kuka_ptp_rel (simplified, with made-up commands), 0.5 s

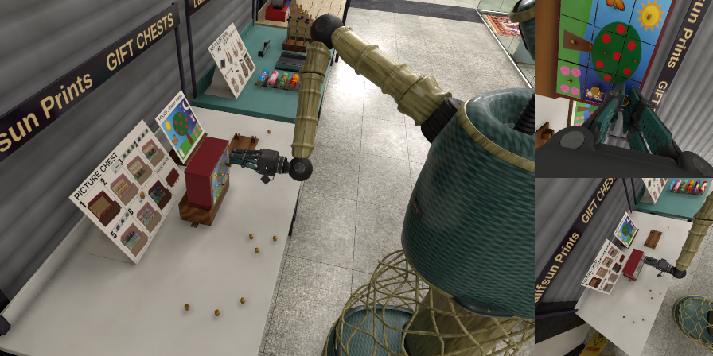R joints 114 50 21 132 -21 94 47, 695 -352 202, 97 -23 1, -1 0 100, 9. Torso joints 704. Base. Camera 621 647 987, -3 -75 -66, -100 0 5

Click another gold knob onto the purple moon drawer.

PTP_REL {A1 -0.01, A2 -0.25, A3 0.33, A4 -0.84, A5 0.41, A6 -0.73, A7 0.17}
GRIP(0.1)
